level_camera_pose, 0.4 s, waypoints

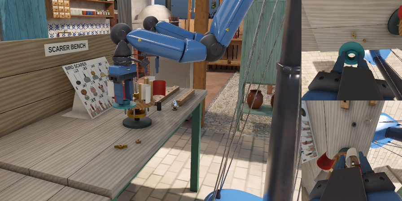R 1 229 1346, 0 100 0, 100 0 -8, 44. L -99 259 941, 0 100 0, 60 0 80, 40. Base. Camera 464, 0 27 96, 100 2 0
R500557587500600500600500492044 L475565485500600500560500580040 B500500500

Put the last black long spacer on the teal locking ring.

R505561596500600500596500528044 L475565485500600500560500580029
